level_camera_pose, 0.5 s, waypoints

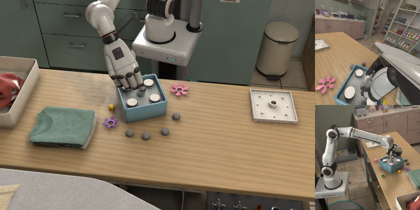R -54 967 1056, 33 94 10, 28 1 -96, 25, tips 21 34 177, 21 99 178, 9 61 105, -14 57 94, -30 56 85. Camera 1087, 1 72 70, 100 -1 0
R486742514533594510528501404025t500500500i500500500m500500500r500500500l500500500

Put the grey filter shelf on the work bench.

R486751514533594510528500404015t500506500i500491500r500501500
